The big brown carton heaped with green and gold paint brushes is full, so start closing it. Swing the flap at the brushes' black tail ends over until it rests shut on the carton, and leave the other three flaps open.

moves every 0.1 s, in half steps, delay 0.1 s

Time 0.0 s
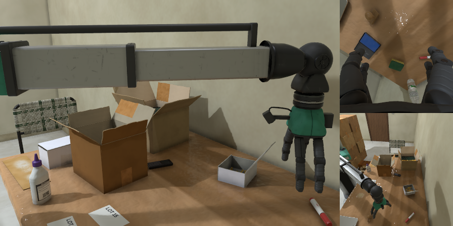C516 R575578405500600500516500599126t518426647i518574647m482574647r482426647e550516403

hold
R493500507501500496500
R481500520504500490500
R465498536505500483500
R456496549508498477500
R445492560509498473500
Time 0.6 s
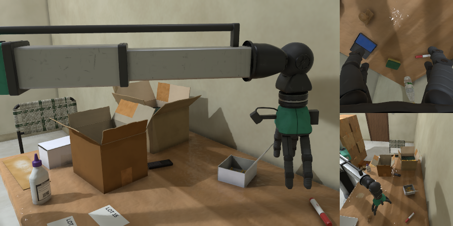C516 R570578411510599503515495599126t518426647i518574647m482574647r482426647e542516405

R435486571512500467500
R426480579514500466500
R425476578512500467500
R428474578512500467500
R429470576512500470500
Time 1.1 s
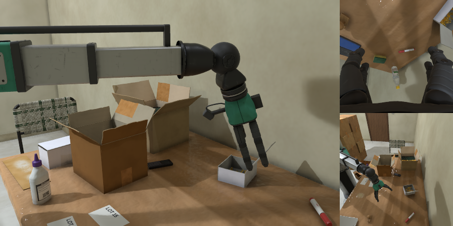C516 R552573431539591513511481598126t518426647i518574647m482574647r482426647e507516416

R429468576512500470500
R431466575512500473500
R431466575514502474500
R432464576512502476500
R432464576511500477500
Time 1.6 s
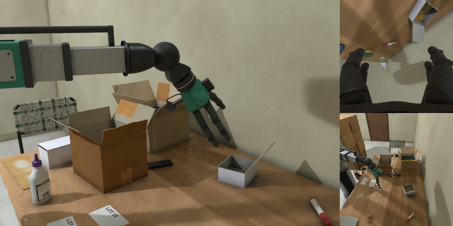C516 R533563453561576522506468594126t518426647i518574647m482574647r482426647e475516429

R432464576512500479500
R432464576514502480500
R432464576512502481500
R432466576512500481500
R432466576512500484500
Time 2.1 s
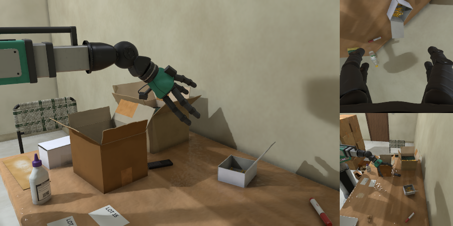C516 R515553474575559529499457590126t518426647i518574647m482574647r482426647e449516442

R432468579512500484500
R434470580512500487500
R434470580512500487500
R434472580514502488500
R434474580514502491500
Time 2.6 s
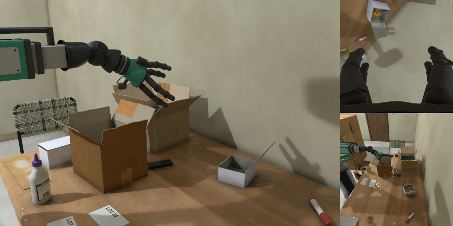C516 R496544496583545534494447585126t518426647i518574647m482574647r482426647e429516457

R434476580514500491500
R435478582513500493500
R436480583514500494500
R437482586513498496500
R435484585513498496500
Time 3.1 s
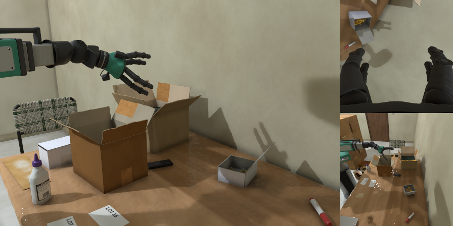C516 R478538519586535538491438578126t518426647i518574647m482574647r482426647e412516474

R437486586513500498500
R439488586514500500500
R439492589513500501500
R439494589511498503500
R441496590513498504500
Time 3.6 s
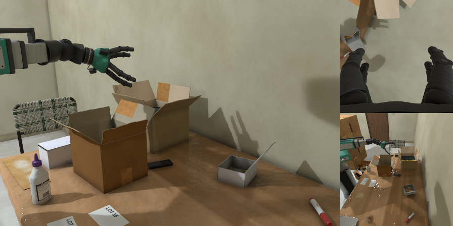C516 R460535544586529542490429570126t518426647i518574647m482574647r482426647e398516493

R442498589514498505500
R442500592513498507500
R445502592511498508500
R447506593513498510500
R448508594512498511500
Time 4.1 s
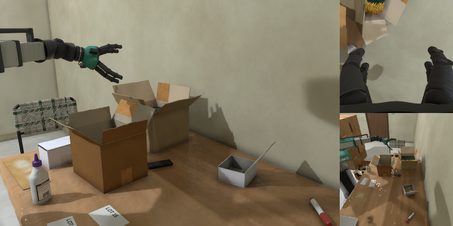C516 R444534569584529547494420560126t518426647i518574647m482574647r482426647e387516514

R451508594512498511500
R452510596512498514500
R452514596510498515500
R454516597510498515500
R459516597512498517500
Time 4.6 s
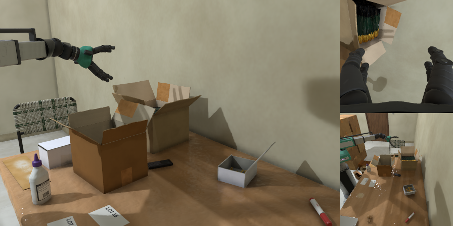C516 R431538596579534551504414551126t518426647i518574647m482574647r482426647e378516538

R461518598510498518500
R464518598510498518500
R464520598510498521500
R466522598509498522500
R471522600509498522500
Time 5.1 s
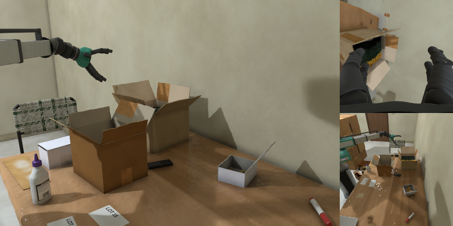C516 R420543623571543555520412542126t518426647i518574647m482574647r482426647e373516562

R475520595507498521500
R479518585506498520500
R484514568506498517500
R490510551504498513500
R493506530503498508500
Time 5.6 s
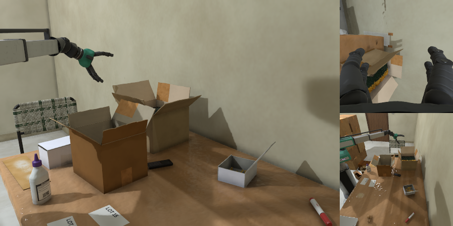C516 R414548647562551559535414537126t518426647i518574647m482574647r482426647e372516584

R497504511
R500500500500500500500
hold
R500500500
R500506500
R500520500e500520500
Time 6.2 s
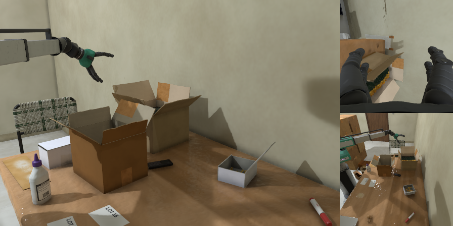C516 R413548649561552560537415536126t518426647i518574647m482574647r482426647e373516587

R500536500e501534501
R500546500e501542501
R500546500e501544501
R500536500e500536500
R500520500e500520500
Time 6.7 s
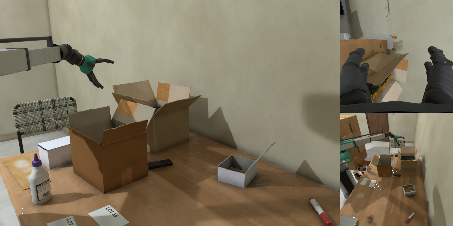C516 R413558649561552560537415536126t518426647i518574647m482574647r482426647e373526587

hold
hold
hold
hold
R519500507
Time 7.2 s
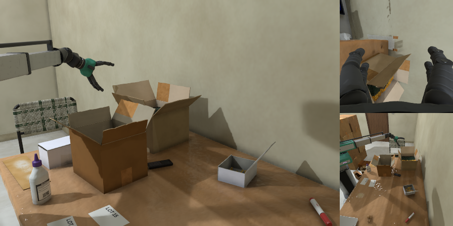C516 R413560649561552560537415536126t518426647i518574647m482574647r482426647e373528587

R538500512
R558500512
R571498504
R576496493501498499500
R576496484
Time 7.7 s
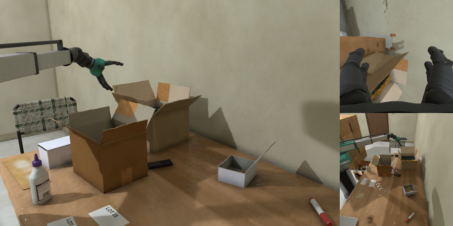C516 R427560651561552560537414536126t518426647i518574647m482574647r482426647e383528590

R569498478
R566498472
R560500469
R560502466499500501500
R556506468497500503500
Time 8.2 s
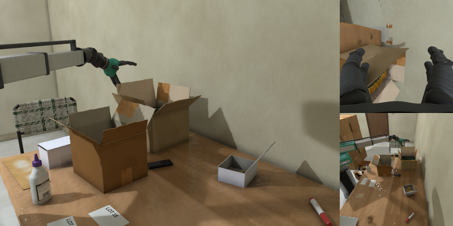C516 R446560644561551561536414536126t518426647i518574647m482574647r482426647e400528583

R553508465497500503500
R552512464496500504500
R552516464493500507500
R548522468490500510500
R545526471489500512500
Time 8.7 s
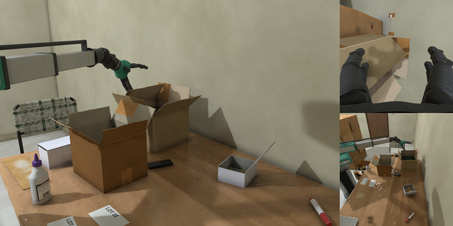C516 R460563634558557558540418540126t518426647i518574647m482574647r482426647e414528575

R539528477486500512500
R536532482485500513500
R530536490483500517500
R525536494482500519500
R520532497483500517500
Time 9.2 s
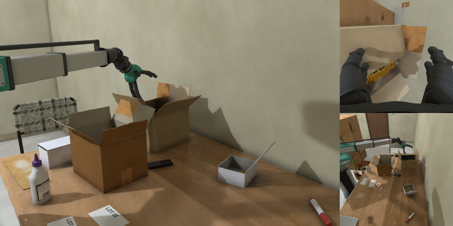C516 R470572629549572550551430551126t518426647i518574647m482574647r482426647e428528575

R516528501485500516500
R511522503486500512500
R509518503487500510500
R504514501492500509500
R504510501493500507500
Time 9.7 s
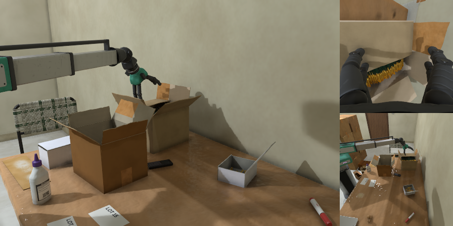C516 R473579629540583540558444559126t518426647i518574647m482574647r482426647e437528581

R503510503493500507500
R503508503494500506500
hold
hold
hold
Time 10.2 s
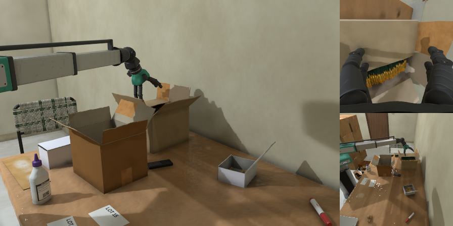C516 R474581629536586536561449561126t518426647i518574647m482574647r482426647e441528584

hold
hold
hold
hold
hold
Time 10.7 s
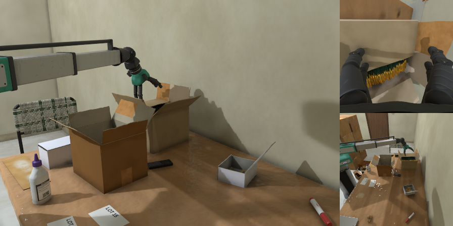C516 R474581629536586536560449561126t518426647i518574647m482574647r482426647e441528584

hold
R500490500e501490501
R500476500e501474501
R500460500e500464500
R500448500e497458497
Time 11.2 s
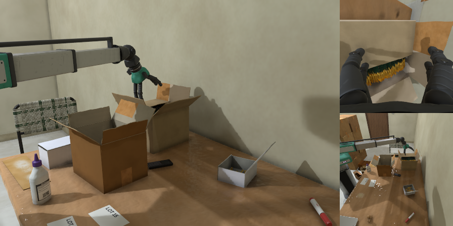C516 R474578629536586536561449561126t518426647i518574647m482574647r482426647e441526584

R500442500e494456494
R500446500e497456497
R500450500e500458500
R500450500e500458500
R500448500e500458500
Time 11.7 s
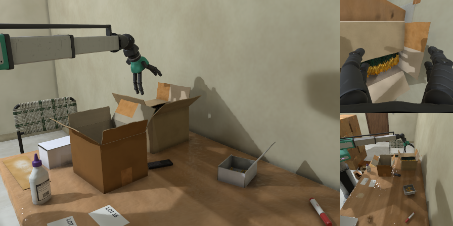C516 R474565629537585537560448560126t518426647i518574647m482574647r482426647e440513583

R500452500e501458501
R500466500e506460506
R500482500e504478504
hold
hold
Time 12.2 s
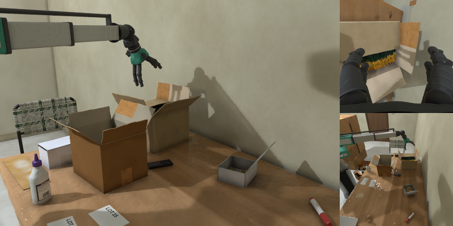C516 R474556629536586536561449561126t518426647i518574647m482574647r482426647e441503584

hold
hold
hold
hold
hold
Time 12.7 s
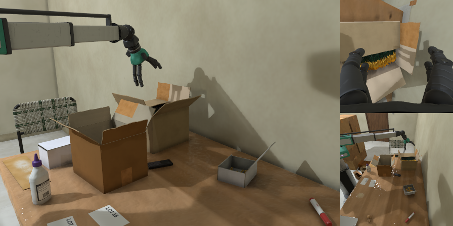C516 R474556629536586536561449561126t518426647i518574647m482574647r482426647e441503584

hold
hold
hold
hold
